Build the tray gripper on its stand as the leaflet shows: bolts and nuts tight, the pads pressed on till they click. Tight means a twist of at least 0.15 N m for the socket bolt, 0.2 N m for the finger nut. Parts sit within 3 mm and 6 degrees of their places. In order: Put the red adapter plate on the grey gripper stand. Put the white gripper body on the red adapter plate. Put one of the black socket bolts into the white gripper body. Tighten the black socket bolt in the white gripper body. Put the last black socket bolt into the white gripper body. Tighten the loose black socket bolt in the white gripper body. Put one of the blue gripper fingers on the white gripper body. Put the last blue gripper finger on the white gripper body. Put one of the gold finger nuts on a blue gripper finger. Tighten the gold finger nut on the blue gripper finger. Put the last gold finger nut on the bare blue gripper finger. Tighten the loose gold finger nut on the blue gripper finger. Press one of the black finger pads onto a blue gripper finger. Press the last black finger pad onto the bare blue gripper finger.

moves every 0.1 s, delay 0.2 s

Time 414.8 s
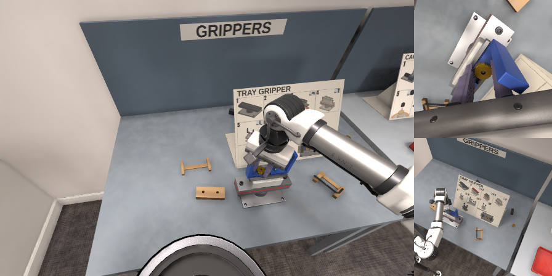C547 R542621328500600500419499558025e590565250

R500500499499513500500
R500500499500512500500
R501500500500509500500
R501500500500507500500
R501500500500505500500
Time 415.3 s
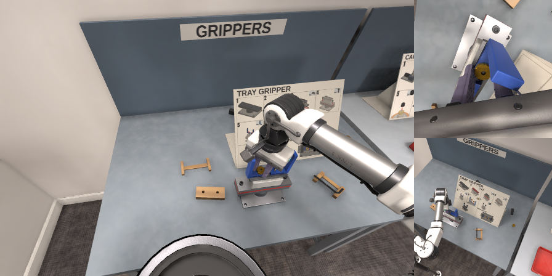C547 R542621327499600500430500571024e590564250

R501500499500504500500
R501500499500505499500
R501500499500506499500
R501500499500508500500
R501500499500510500500
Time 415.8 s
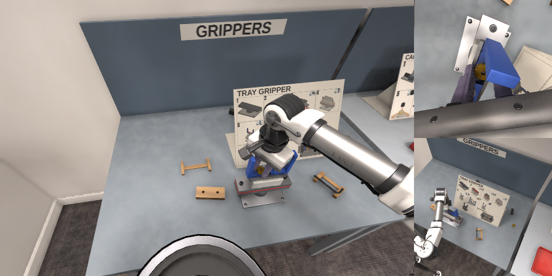C547 R542621327500600500435500576024e590563250

R501500500500509500500
R502500500499507500500
R502500500499506500500
R502500500500506499500
R502500500500506499500
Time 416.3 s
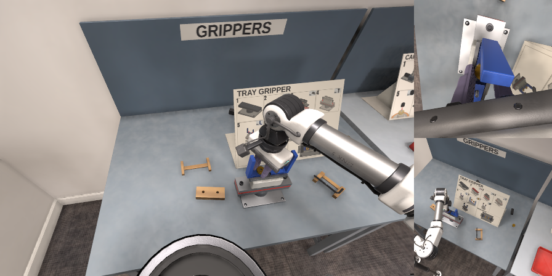C547 R542621328499600500445500583024e590563250

R500500500500499500500
hold
hold
hold
hold
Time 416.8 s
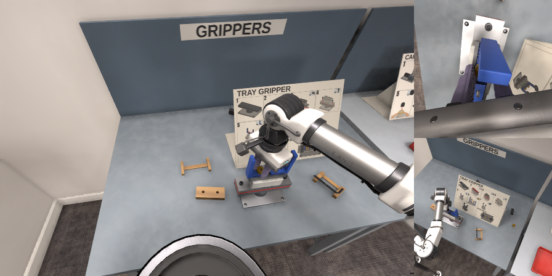C547 R542621328499600500446500584024e589563250

R500500500500501500500
R500500500500502500500
R500500500500504500500
R500500500500505500500
R500500500500505500500
R501500500500505500500
hold
R501500499500503500500
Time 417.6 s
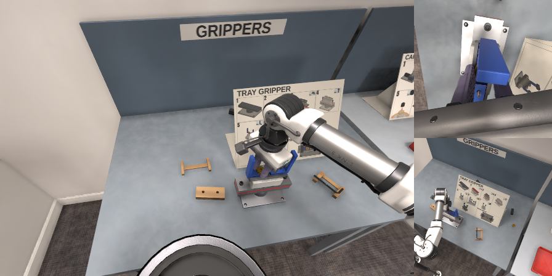C547 R542621328499600500450500587024e589562250

hold
hold
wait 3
R500500500500500500500
hold
hold
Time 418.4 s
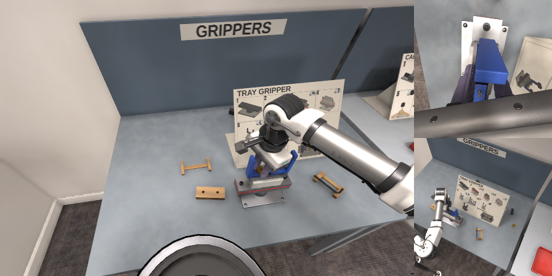C547 R542621328499600500452500588024e589562250

hold
R500500500
hold
hold
hold
R500500500500500500514
R500500500500500500507
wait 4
R500499500
R500496500500501500500
R501492500
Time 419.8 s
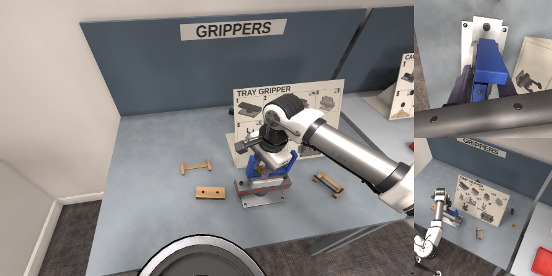C547 R542621328499600500452500588031e589562250

R501487500
R501481500
R500476500500499500500
R500472500500497500500
R500470500500495500500
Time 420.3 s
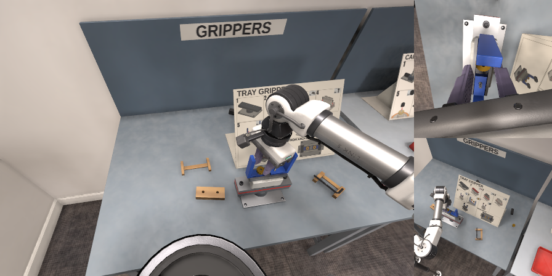C547 R542612328499600500452499588031e589558250

R501469500500493500500
R500471500500491500500
R500474499500491499500
R499481499499493499500
R499488500499496500500
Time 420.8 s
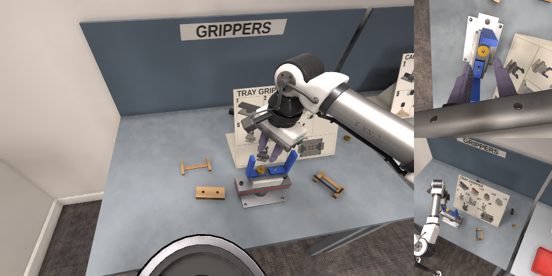C547 R542596327500600500440500580031e587552250

R500495501500498500500
hold
hold
hold
B500498500
B501495500
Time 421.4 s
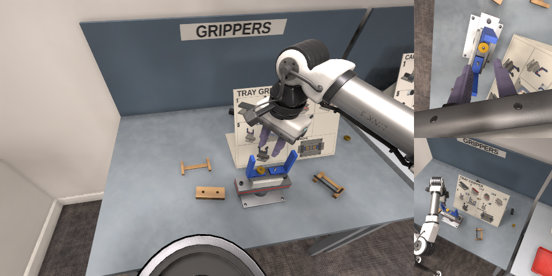C547 R542594327500600500438500579031e587551251

B501492500
B501489500
B502485500
B503482499
B503479499
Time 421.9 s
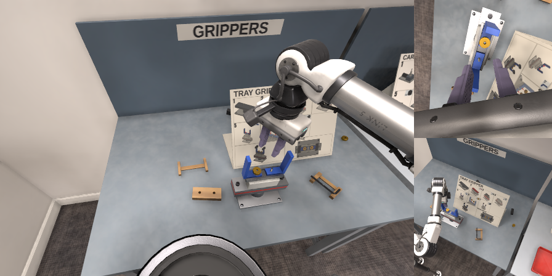C547 R542594328500600500438500579031e587551251

B503476500
B503474500
B504471500
B504469499
B504466500
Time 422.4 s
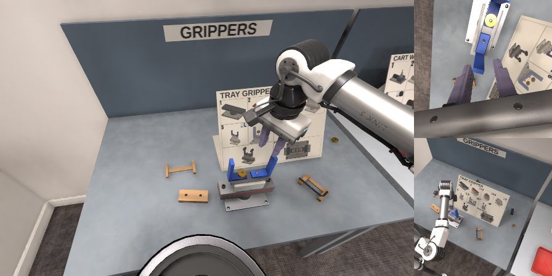C547 R542594328500600500438500579031e586551250

B504464500
B505462500
B506460499
B506459499
B505457499
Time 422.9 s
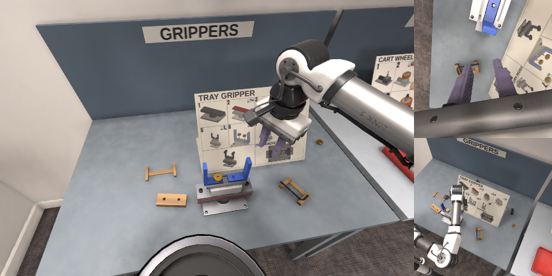C547 R542594327500600500438500579031e585551250

B505456499
B506455499
B506455500
B506454500
B506454499
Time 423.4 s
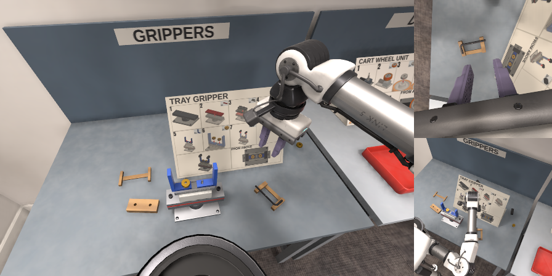C547 R542594327500600500438500579031e587551251

B506454499
B506454499
B506454500
B506455500
B506457500
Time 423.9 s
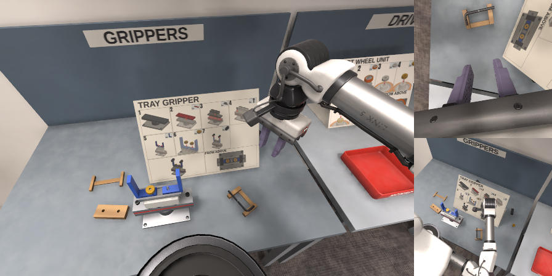C547 R542594328500600500438500579031e585551250

B505458499
B505459499
B505460499
B505462500
B505464500
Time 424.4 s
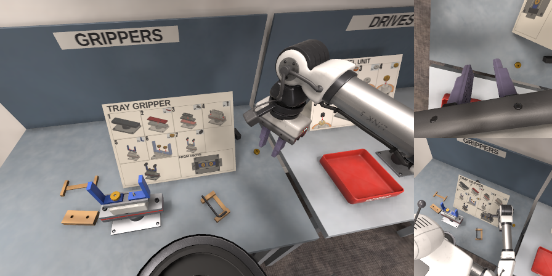C547 R542594328500600500438500579031e585551250

B505466499
B504469499
B503471500
B503474500
B503476500
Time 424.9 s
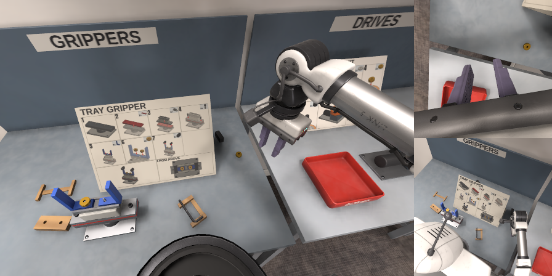C547 R542594327500600500438500579031e587551251

B503480499
B503483500
B502486500
B501488500
B501492500
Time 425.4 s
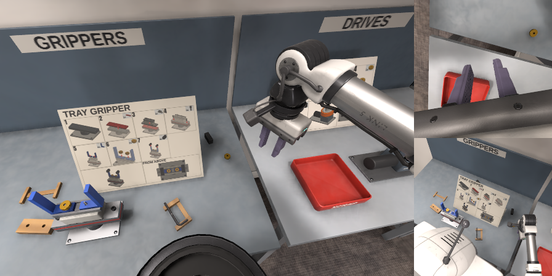C547 R542594327500600500438500579031e587551251

B501495500
hold
hold
hold
R498503503500499500503
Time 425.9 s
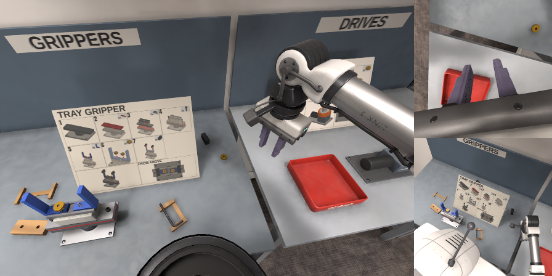C547 R542594328500600500438500579031e587551251

R496508507500498500505
R492515513500497500500
R489520519500496500500
R486524523500495500500
R484526526500494500503
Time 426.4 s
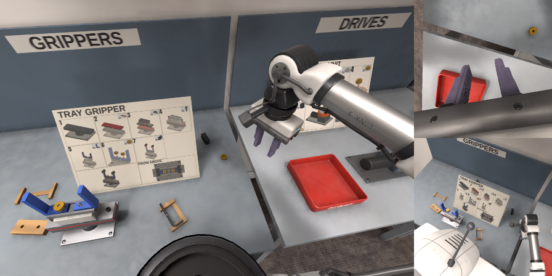C547 R539600333500600500435500576036e587553257

R484527527500494500500
R484527527501494500500
R484526526501494500500
R483526525501494500503
R483527525500494500500
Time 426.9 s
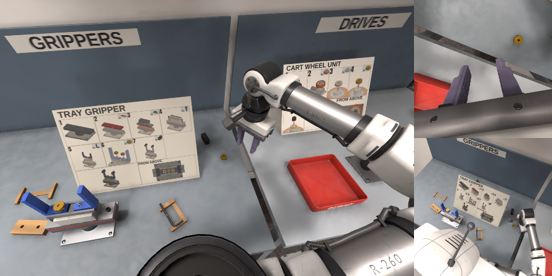C547 R531614347500600500427500568039e585559275

R483528525500494500500
R483528524501494500500
R484528523501494500500
R487528520501495500500
R491529515501496500500
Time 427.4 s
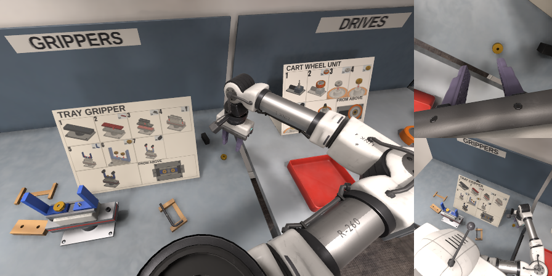C547 R521631361500600500419500559042e579567290

R495528508
R498525503500499500500
R500518501
R500512500
hold
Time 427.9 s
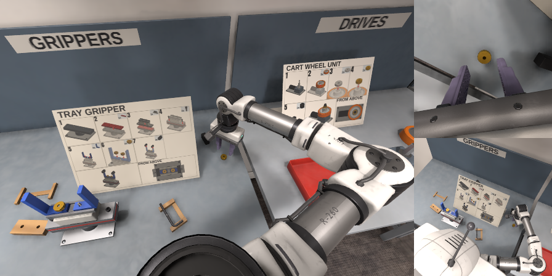C547 R519643364500600500417500556042e577574295

hold
R500500500
hold
R500500500500500500496
R500501500
R500503500
R500507500
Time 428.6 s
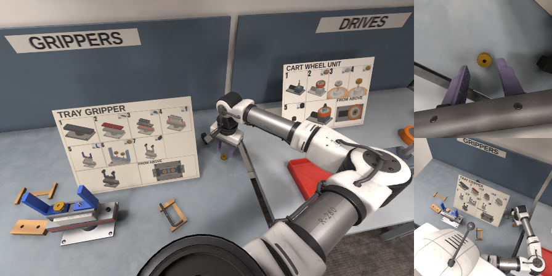C547 R519645364500600500417500556042e577574295

R500510501
R500512501
R500513501
R500512501
R499510501
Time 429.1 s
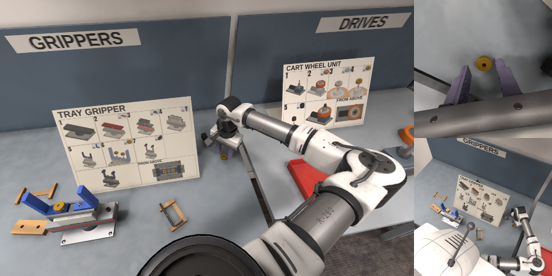C547 R519650364500600500417500556038e576577296

R499507501
R500505501
R500502501
hold
hold
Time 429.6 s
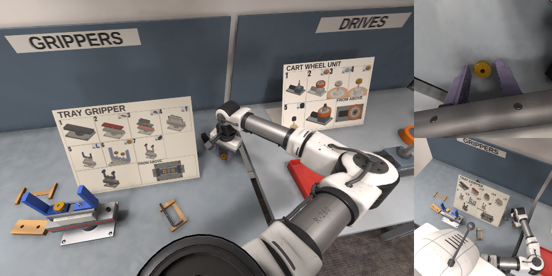C547 R519653365500600500417500556038e576579297

hold
R500500500500501500462
hold
hold
hold
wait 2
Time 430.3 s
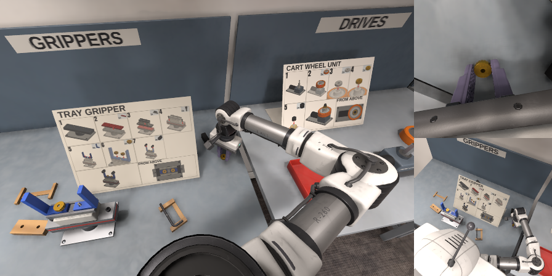C547 R519653365500600500418500557024e576579297

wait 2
R500497500
R500492500
R500485500
R500480499
R500476495
R499473490
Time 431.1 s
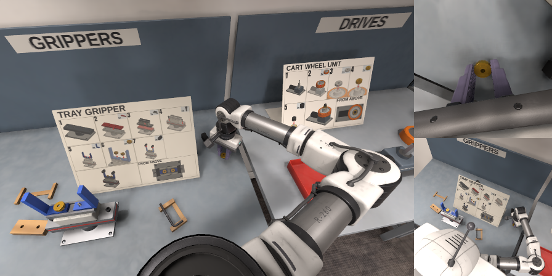C547 R519648365500600500418500557024e576576296

R498471483
R498471478500499501500
R497473474e509488482
R496474472e508491483
R496474470e508487481
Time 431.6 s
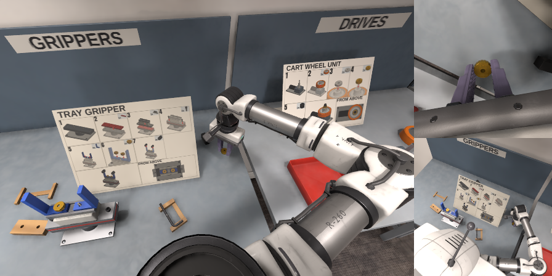C547 R518634357499600501418499557024e580568289

R497474470e507485481
R495474471e506485482
R493475472e503486486
R487477474e501488492
R480480477
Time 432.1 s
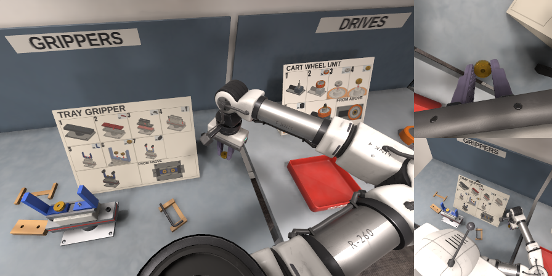C547 R515620341499600501417499556024e583561280

R473482480
R469484482
R467485483
R467484484
R467484484
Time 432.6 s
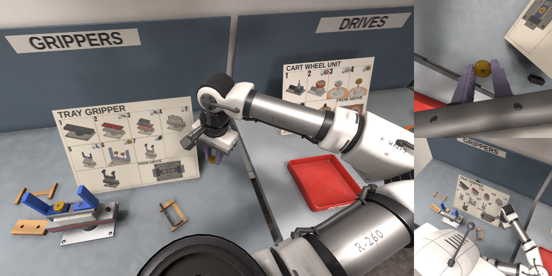C547 R503610330500600500417500556024e580554284

R468484483
R469484482
R468484482
R467484482e478486522
R467485483e477496528
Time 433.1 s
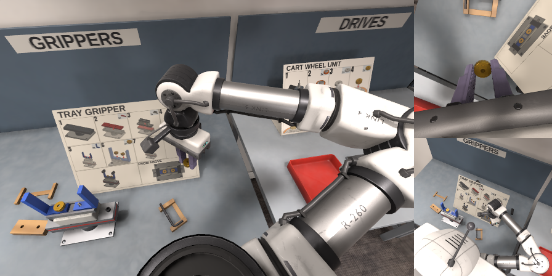C547 R485602321500600500418499557024e571545295

R467487484e474497529
R465490486e470499532
R463494488e465501534
R461496490e461497531
R460498492e458495528
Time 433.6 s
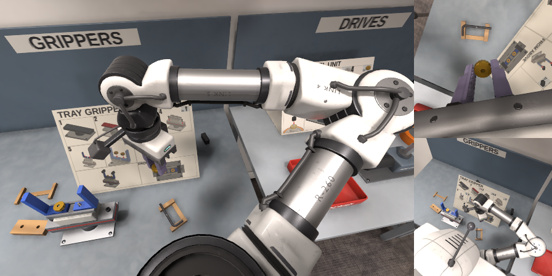C547 R465595312500600500418500557024e555543311

R459499493e456502529
R460500492e456502525
R460501491e456498520
R459500491e454504520
R458500491e452507518
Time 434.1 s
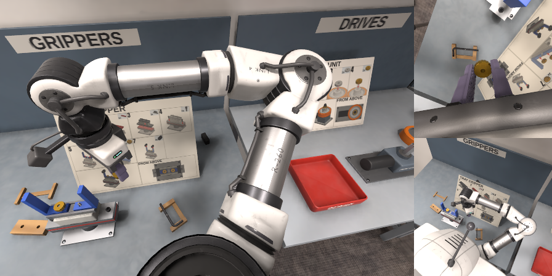C547 R446594308500600500418500557024e532542325

R460500491e455502512
R463499491
R466501491
R470504492
R478508495
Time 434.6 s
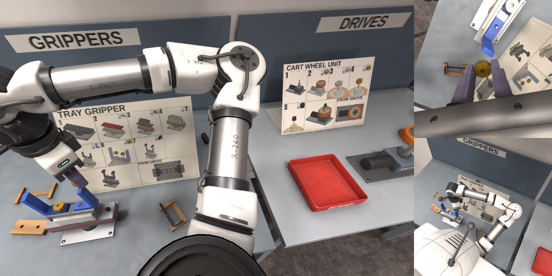C547 R423594303500600500417500556024e509542331

R487510497
R494509499
R498507500
R500504500
hold
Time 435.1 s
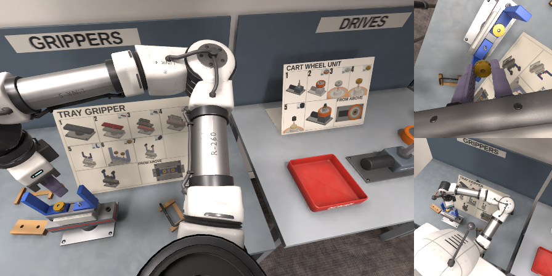C547 R416598301499600500417499556024e502543332

R500500500
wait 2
R500502501
R500504502
R500508502
R500512502
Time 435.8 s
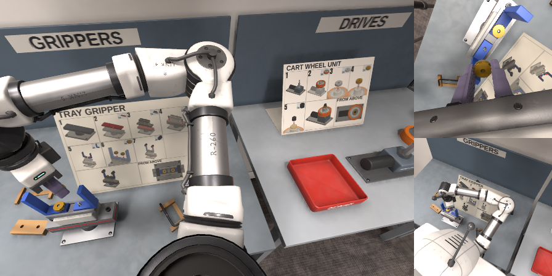C547 R416600302499600500417499556024e502543332

R500516502500501499500
R500519502
R499521501
R499521500
R500519500
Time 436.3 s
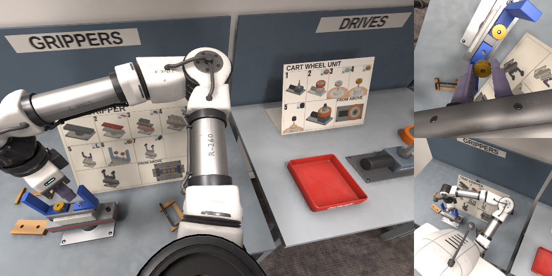C547 R416610303500600500418500557024e501547333

R500515500
R500510500
R500506500
R501504500
hold
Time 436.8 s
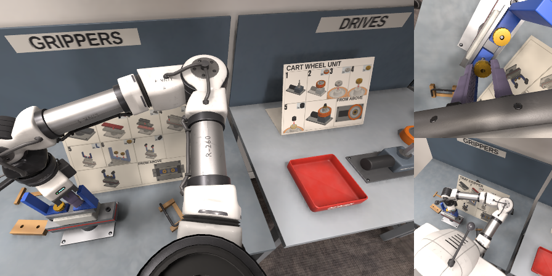C547 R416616303500600500418500557024e500550334

R500500500
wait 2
R499501500
R499503500
R499505500
R500505499
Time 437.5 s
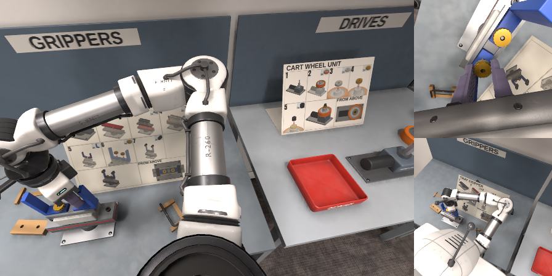C547 R416617303500600500418500557024e500550334

R500504499
R500503500
R500503500
R500503500
R500503500
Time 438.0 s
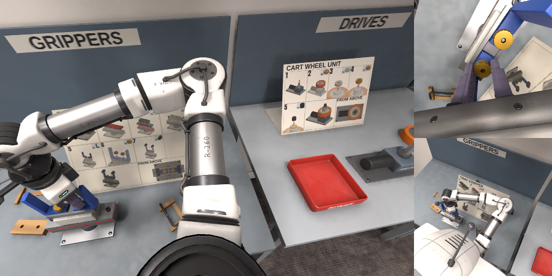C547 R416619303500600500418500557024e500551335

R500503500
R500502500
hold
hold
R500500500500506500500
R500501500500517500500
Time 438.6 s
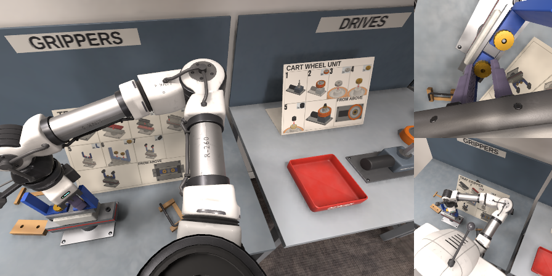C547 R416620303500600500418500557024e500552335

R500501500500525501500
R500502500500528501500
R500502500500528500500
R500502500500528500500
R500502500500528500500
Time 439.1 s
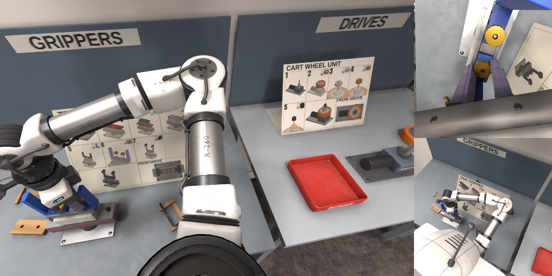C547 R416620303500600500448500586024e500549334

R500502500500528500500
R500502500500528500500
R500502500500528500500
R500501500500528500500
R500502500500528500500
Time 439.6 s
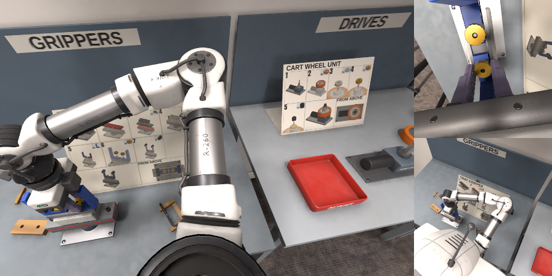C547 R416620303500600500497500600024e500545333

R500502501500528500500
R500502501500527500500
R500502501500527500500
R500502501500528500500
R500501501500522500500
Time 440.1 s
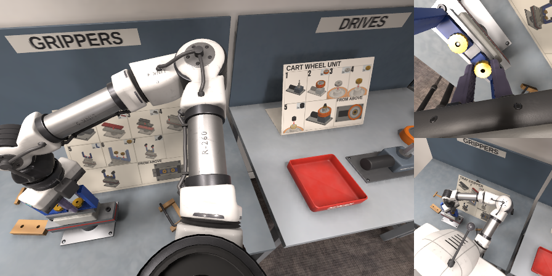C547 R416620303500600500546500589024e499540331

R500501501500511500500
hold
hold
R500500500
hold
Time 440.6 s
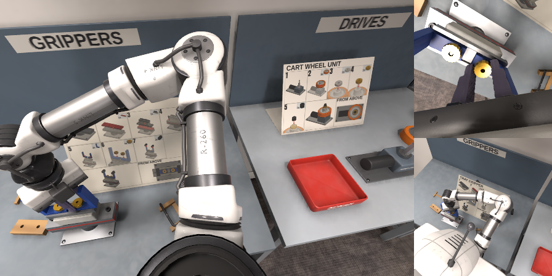C547 R416620303500600500563500578024e499538330

hold
hold
R500500500500500500514
R500500500500500500506
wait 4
R500500500500499500500
R500502500500485500500e502524510
R500504501500467500500e502546517
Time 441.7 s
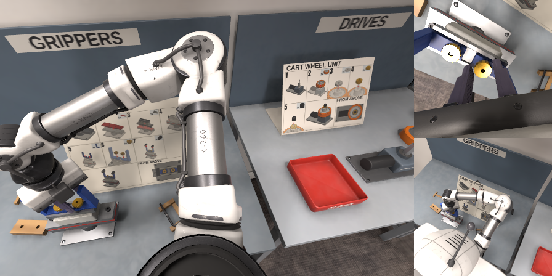C547 R416620303500600500562500578030e499538330

R500504501500457500500e501540513
R500501501501455500500e500521506
R500500499501455500500
R500500499500455500500
R500500500500455500500
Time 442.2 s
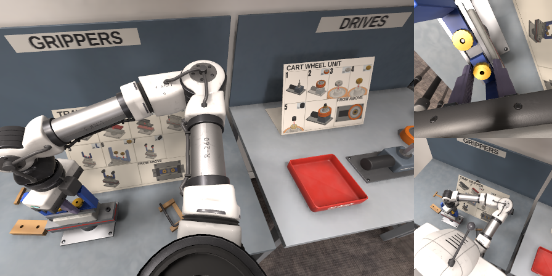C547 R416621303500600501495499600030e500554335

R500500501500455500500
R500500500500454499500
R499500499500456500492
R499500499500470500500
R500500500500487500500
